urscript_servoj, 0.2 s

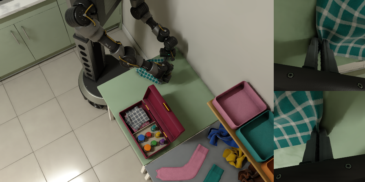R joints 40 -6 -35 29 -40 -65 -22, 533 -87 14, -5 -7 -100, 100 -1 -5, 3. L joints 16 -7 -13 64 -6 -81 -40, 488 101 14, -2 -7 -100, -87 -50 5, 7. Torso joints 944. Base. Camera 714 -936 1753, -16 37 -91, 89 46 3
servoj([0.6941, -0.0974, -0.6102, 0.5092, -0.7064, -1.1347, -0.3821]) # right
rq_move(248) # right
servoj([0.2835, -0.1294, -0.2329, 1.1134, -0.0977, -1.4175, -0.6943]) # left
rq_move(239) # left
set_torso([0.944])
set_base([0.000, 0.000, 0.0000])

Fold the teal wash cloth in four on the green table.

servoj([0.6811, -0.0868, -0.6084, 0.5502, -0.7289, -1.1507, -0.3577]) # right
rq_move(242) # right
servoj([0.2771, -0.1266, -0.2385, 1.1346, -0.0988, -1.4264, -0.6934]) # left
rq_move(250) # left
set_base([0.000, 0.000, 0.0003])
